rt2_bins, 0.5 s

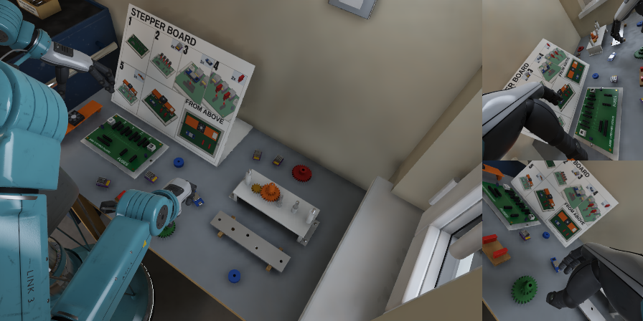R 182 -337 84, 0 0 -100, 100 -9 0, 50, tips 15 14 125, 21 79 126, 4 80 125. L 367 -15 180, 0 0 -100, -59 80 0, 96, tips 15 12 123, 21 -106 124, 4 -106 125. Base. Camera -119 -539 786, 57 12 -81, 31 -95 7

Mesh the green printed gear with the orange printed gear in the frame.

0 120 145 118 128 128 128 127 128 129 128 128 127 128 128 127 128 128 128 128 128 128 128 0 128 128 128 128 128 128 128 128 128 128 128 128
